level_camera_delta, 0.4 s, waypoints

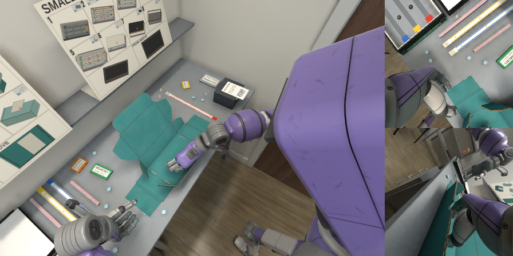R -54 755 340, -48 83 28, -60 -8 -79, 51, tips 8 16 123, 18 80 125, 4 84 125, -13 85 122. L -193 672 135, 46 57 68, 32 -82 47, 44, tips 14 -17 124, 21 -76 125, 4 -76 125, -13 -77 122. Base. Camera 1620, 0 83 56, 100 0 0

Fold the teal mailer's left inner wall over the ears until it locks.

R502497503491519497473t508520497i502483498m500488498r500487500 L498501501500500500499t500500500i500500500m500500500r500501500 B500500500
